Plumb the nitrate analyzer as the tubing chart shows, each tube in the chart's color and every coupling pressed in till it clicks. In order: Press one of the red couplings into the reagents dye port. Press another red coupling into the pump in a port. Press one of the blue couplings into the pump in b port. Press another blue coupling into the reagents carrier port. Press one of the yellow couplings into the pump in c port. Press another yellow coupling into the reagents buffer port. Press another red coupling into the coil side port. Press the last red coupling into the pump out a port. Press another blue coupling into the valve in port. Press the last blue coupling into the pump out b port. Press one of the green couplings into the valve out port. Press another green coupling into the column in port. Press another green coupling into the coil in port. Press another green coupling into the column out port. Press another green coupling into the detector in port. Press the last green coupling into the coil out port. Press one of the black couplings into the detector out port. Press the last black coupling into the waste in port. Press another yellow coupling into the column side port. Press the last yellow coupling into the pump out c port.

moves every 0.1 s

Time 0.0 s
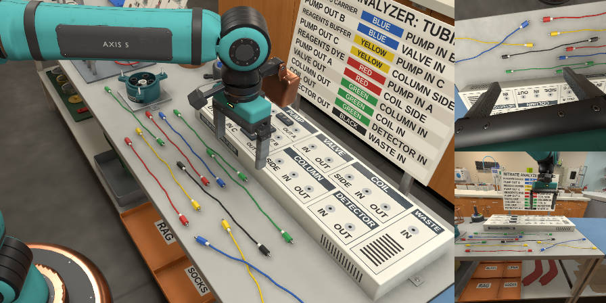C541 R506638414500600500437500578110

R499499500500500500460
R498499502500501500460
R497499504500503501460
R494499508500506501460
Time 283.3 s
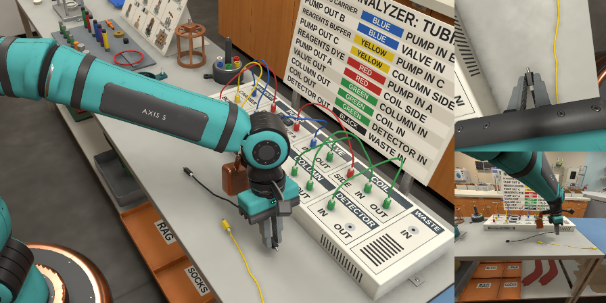C541 R524678390510598483412501453013

R509483493515508508500
R510484493515509507500
R511485494515510507500
R512487495515510507500
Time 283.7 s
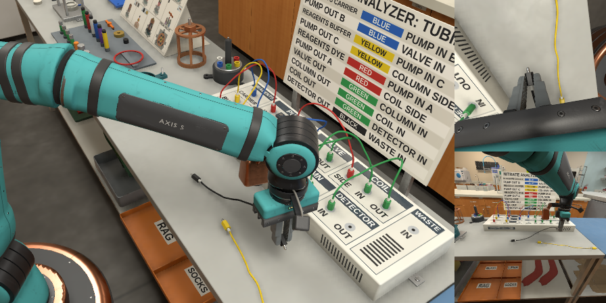C541 R528672387500600502407501463013

R512488497515510506500
R512489498516510505500
R512489498516511505500
R513491498516511505500
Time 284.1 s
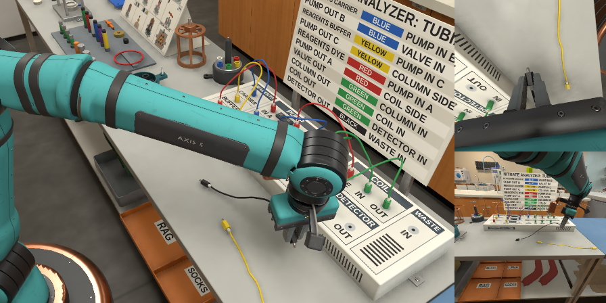C541 R533669386494597522403500476013

R513492499515511504500
R513493500515511502500
R513493501516511501500
R514494502516511500500
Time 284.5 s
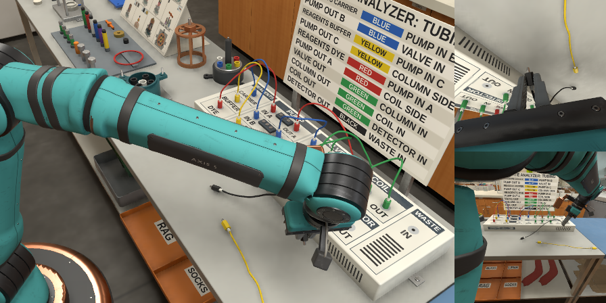C541 R538667386495591541401499490013

R515496503516511498500
R515497505516511497500
R516498507516512497500
R518498509516512497500
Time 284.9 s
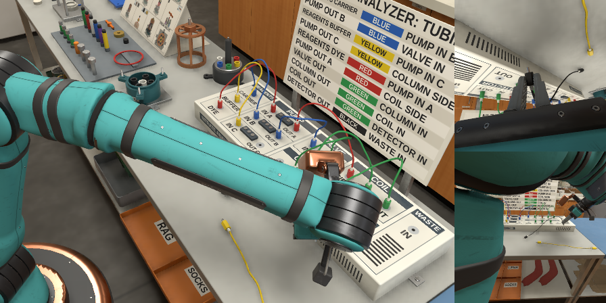C541 R544666387504581558400502504013

R519497512515512497500
R521497513515512497500
R522497513515512496500
R523497512516512496500
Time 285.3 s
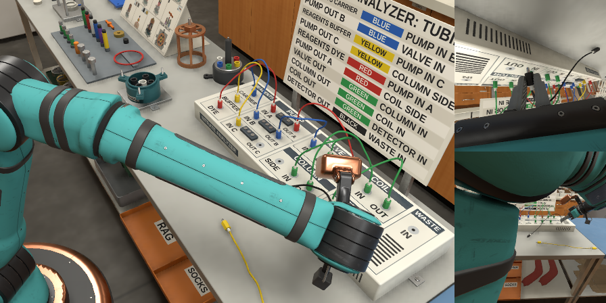C541 R552666392516568571402503520013

R523498513516512496500
R523498514515511497500
R522498514514511497500
R518500511511509498500
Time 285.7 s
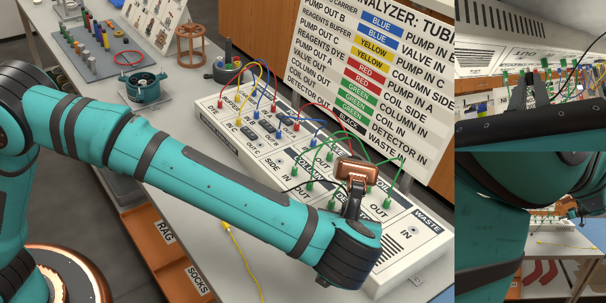C541 R561666397529553580406501534013

R512504508508507498500
R506509505
R501510503502501499500
R499507501
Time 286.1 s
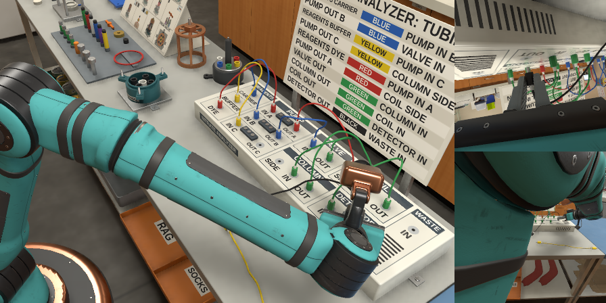C541 R565669399535547581408500539013

hold
hold
hold
R499499500
R499501500
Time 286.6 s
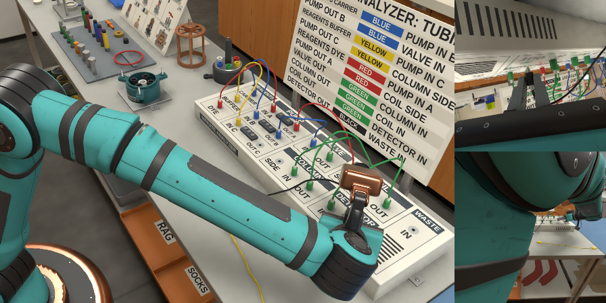C541 R565670399535546581408500539013

R498503500
R498505500
R498505500
R498505500
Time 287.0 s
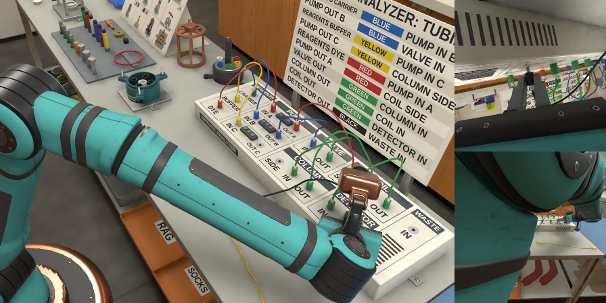C541 R564672399535546582408500539013

R498504500
R498504500
R498504500
R499505501
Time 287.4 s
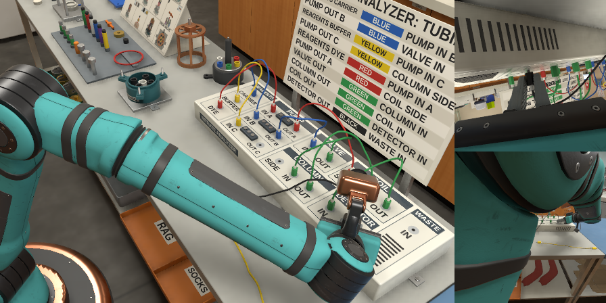C541 R564673399535545582408501539013

R499506501
R499507501
R498506501
R498507500
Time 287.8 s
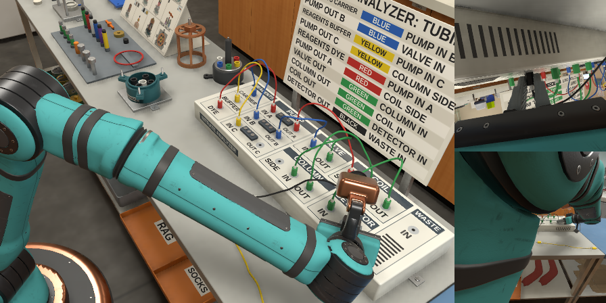C541 R564674399535545582408500539013

hold
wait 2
R498505501
R498504501
R499502501
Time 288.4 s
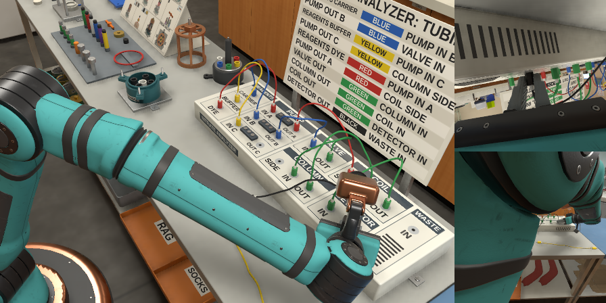C541 R564674399535545582408500539013

R499501500
R499500500
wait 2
R499499500
R499498500
